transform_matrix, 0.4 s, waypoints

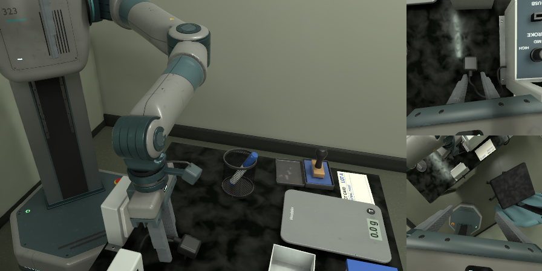R 511 -79 370, 0 0 -100, 0 -100 0, 128. L 774 94 27, 9 11 -99, 76 -64 0, 40. Camera 1210 -76 584, -73 42 -53, 49 87 1
right matrix: 1.000 0.000 -0.002 0.511 0.000 -1.000 -0.001 -0.079 -0.002 0.001 -1.000 0.370; gripper: 0.128
left matrix: 0.638 0.765 0.089 0.774 0.757 -0.645 0.109 0.094 0.141 -0.002 -0.990 0.027; gripper: 0.040

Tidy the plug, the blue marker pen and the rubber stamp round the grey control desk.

right matrix: 1.000 0.000 -0.001 0.511 0.000 -1.000 -0.002 -0.080 -0.001 0.002 -1.000 0.370
left matrix: 0.645 0.759 0.090 0.774 0.751 -0.651 0.107 0.095 0.140 -0.001 -0.990 0.027; gripper: 0.046
